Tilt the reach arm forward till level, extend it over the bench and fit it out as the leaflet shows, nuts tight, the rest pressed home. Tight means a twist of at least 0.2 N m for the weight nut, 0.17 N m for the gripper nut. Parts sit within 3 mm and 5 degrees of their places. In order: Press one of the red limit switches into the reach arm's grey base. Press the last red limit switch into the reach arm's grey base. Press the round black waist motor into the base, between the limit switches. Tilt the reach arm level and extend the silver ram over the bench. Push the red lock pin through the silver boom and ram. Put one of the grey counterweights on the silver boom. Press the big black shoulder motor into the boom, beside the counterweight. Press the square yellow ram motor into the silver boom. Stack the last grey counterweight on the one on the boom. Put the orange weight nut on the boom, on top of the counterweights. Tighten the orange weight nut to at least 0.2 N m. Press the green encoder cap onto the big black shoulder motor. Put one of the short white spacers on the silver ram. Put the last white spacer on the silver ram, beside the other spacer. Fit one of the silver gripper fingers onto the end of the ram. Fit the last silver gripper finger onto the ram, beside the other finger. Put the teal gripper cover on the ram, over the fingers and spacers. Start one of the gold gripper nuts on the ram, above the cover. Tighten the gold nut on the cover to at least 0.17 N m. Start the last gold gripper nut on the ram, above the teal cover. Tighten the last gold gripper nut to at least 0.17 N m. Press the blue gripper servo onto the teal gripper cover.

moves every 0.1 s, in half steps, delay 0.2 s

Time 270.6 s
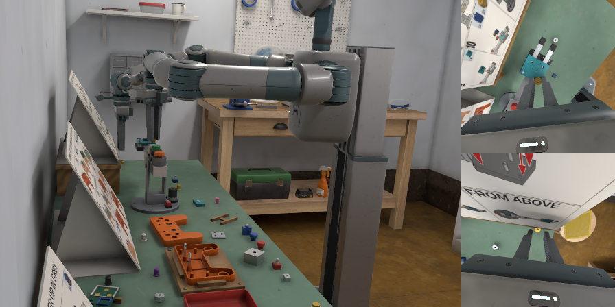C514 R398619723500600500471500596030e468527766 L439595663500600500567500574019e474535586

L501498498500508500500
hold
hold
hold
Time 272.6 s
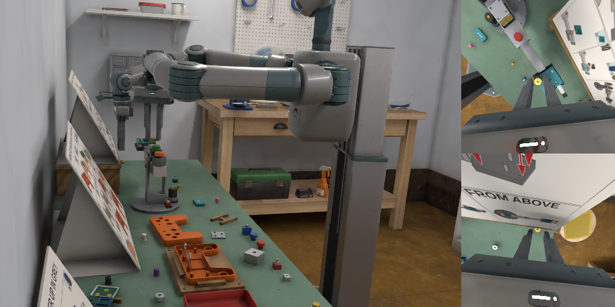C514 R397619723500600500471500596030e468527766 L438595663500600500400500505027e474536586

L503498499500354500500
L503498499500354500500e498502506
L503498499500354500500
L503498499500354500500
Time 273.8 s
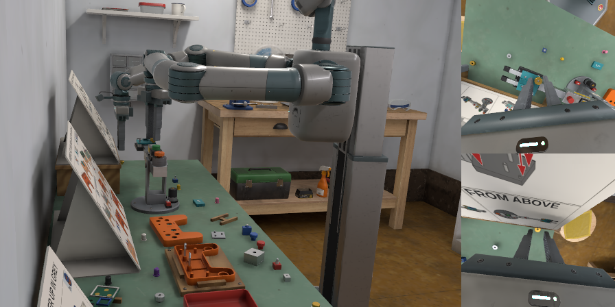C514 R398619723500600500471500596030e468527766 L439595663500600500580500441027e474537586

L503498499500434500500
hold
hold
hold
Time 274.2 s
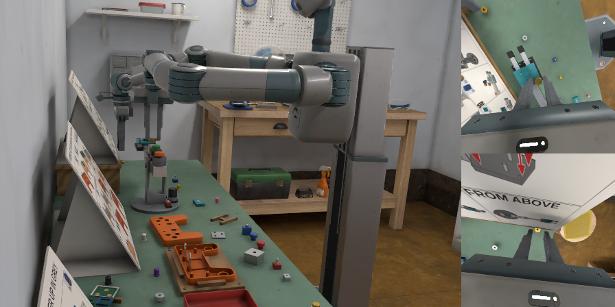C514 R397619723500600500471500596030e468527766 L438595663500600500600500504027e474537586

hold
L503498499500546500473
L503498499500592500500
L501498498502626501500
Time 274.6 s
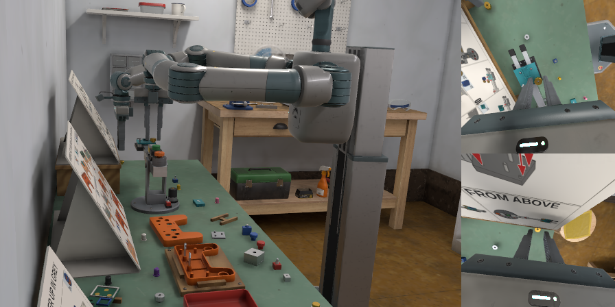C514 R397619723500600500471500596030e468527766 L439595663500600500600500508027e474537586

L501498498502638501500e501500498
L501498498500642500500
L501498498499642502500
L501498498499642502500
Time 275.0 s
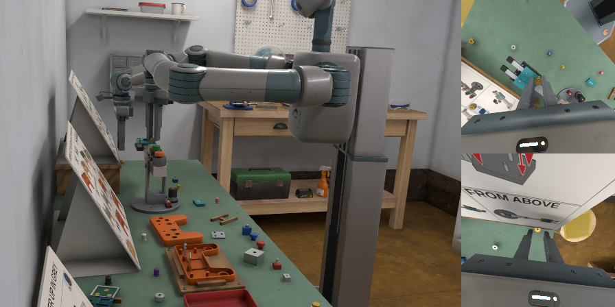C514 R398619723500600500471500596030e468527766 L439595663500600500586500449019e474537586

L501498498499642502500e500496500
L501498498500642500500
L501498498500642500500
L501498498500642500500
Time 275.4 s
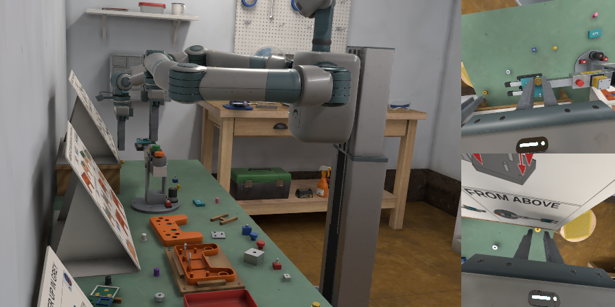C514 R398619723500600500471500596030e468527766 L439595663500600500521500402019e474537586

L501498498500642500500
L501498498500642500500e499498502
L501498498500642500500
L501498498502642501500
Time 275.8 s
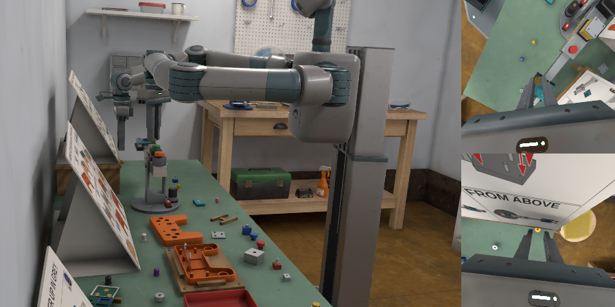C514 R398619723500600500471500596030e468527766 L439595663500600500442500418019e474537586

L501498498502644501500
L503498499499630502500e499498502
L501498498499588502500
L501498498499546502500
